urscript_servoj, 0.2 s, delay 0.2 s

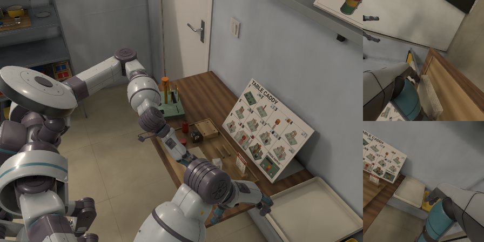R joints 113 75 -39 105 79 -95 24, 675 -497 337, 0 0 -100, 100 0 0, 119, tips 21 -14 152, 30 130 154, 6 130 155. L joints 128 37 -94 128 44 -58 11, 672 -62 96, 63 10 -77, -16 99 0, 71, tips 22 4 153, 22 -119 155, 9 -55 79. Torso joints 282. Camera 386 -908 1122, 21 71 -67, 96 -28 0
servoj([1.9748, 1.3089, -0.6797, 1.8381, 1.3874, -1.6583, 0.4268]) # right
rq_move(0) # right
set_thumb([0.021, -0.014, 0.152]) # right
set_index([0.030, 0.130, 0.154]) # right
set_middle([0.006, 0.130, 0.155]) # right
servoj([2.2405, 0.6540, -1.6342, 2.2402, 0.7677, -1.0062, 0.1966]) # left
rq_move(104) # left
set_thumb([0.022, 0.004, 0.153]) # left
set_index([0.022, -0.119, 0.155]) # left
set_middle([0.009, -0.055, 0.079]) # left
set_torso([0.282])

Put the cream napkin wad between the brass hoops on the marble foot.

servoj([1.9717, 1.3103, -0.6807, 1.8391, 1.3874, -1.6554, 0.4272]) # right
set_thumb([0.021, -0.013, 0.152]) # right
servoj([2.2979, 0.6591, -1.6037, 2.0984, 1.2349, -0.9270, 0.0348]) # left
rq_move(135) # left
set_thumb([0.022, -0.008, 0.155]) # left
set_index([0.022, -0.106, 0.156]) # left
set_torso([0.283])
